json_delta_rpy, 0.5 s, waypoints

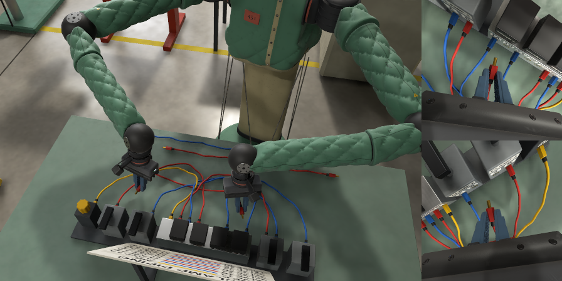R 856 -156 991, 24 -2 -97, -7 -100 0, 12. L 784 176 978, 22 13 -97, 50 -86 0, 12. Base. Camera 1284 293 1991, -55 -25 -79, -41 91 0

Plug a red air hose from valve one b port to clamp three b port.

{"right": {"position": {"x": 28.1, "y": 20.2, "z": -68.6}, "rotation": {"roll": 0.4, "pitch": -0.2, "yaw": 16.3}, "grip": 0.00}, "left": {"position": {"x": 25.4, "y": 4.4, "z": -58.2}, "rotation": {"roll": -0.2, "pitch": 0.0, "yaw": -16.7}, "grip": 0.06}, "base": {"forward": 0.1, "left": 0.1, "turn_left": 0.0}}
